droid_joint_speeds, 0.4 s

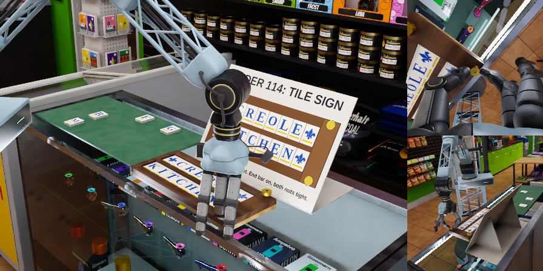R joints 12 42 -3 89 1 49 85, 780 -178 53, -1 -2 -100, -16 -99 2, 20, tips 0 -23 176, 30 95 176, 0 20 178, -30 97 176. Torso joints 581. Camera 817 -1238 678, -7 92 -39, 100 8 1

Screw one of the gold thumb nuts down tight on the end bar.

[0.26, -0.02, 0.39, 0.03, -0.36, -0.03, -1.45, 0.83, 0.000, -0.011, 0.000, 0.000, 0.000, 0.000, 0.000, 0.012, 0.003, 0.000, 0.000, 0.000, 0.000]
